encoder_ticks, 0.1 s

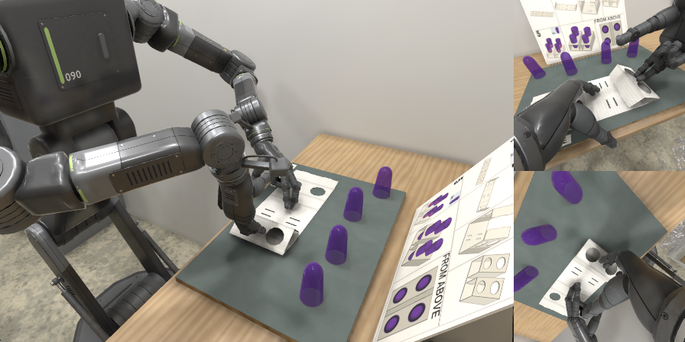R joints 63 20 -68 80 -104 78 -37, 502 28 946, 0 86 -51, 0 -51 -86, 96, tips 15 -12 123, 23 106 124, 6 101 126, -10 40 66, -21 39 60. L joints 36 51 -62 110 31 -40 74, 452 125 879, 4 -50 -86, -100 1 -5, 96, tips 15 12 123, 24 -105 124, 6 -107 125, -10 -40 66, -21 -39 60. Torso joints 368. Base. Camera 788 -457 1359, -46 73 -52, 86 52 -3
2762,2278,1273,2960,865,2934,1625,96,15,-12,123,23,106,124,6,101,126,-10,40,66,-21,39,60,2452,2623,1342,3301,2398,1588,2887,96,15,12,123,24,-105,124,6,-107,125,-10,-40,66,-21,-39,60,368,0,0,2048

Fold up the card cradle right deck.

2751,2293,1273,2962,867,2924,1611,96,15,-12,123,24,105,125,6,107,125,-10,40,66,-22,39,60,2460,2617,1330,3287,2426,1576,2879,96,15,12,123,24,-106,124,1,-100,127,-10,-40,66,-22,-39,60,368,0,0,2048
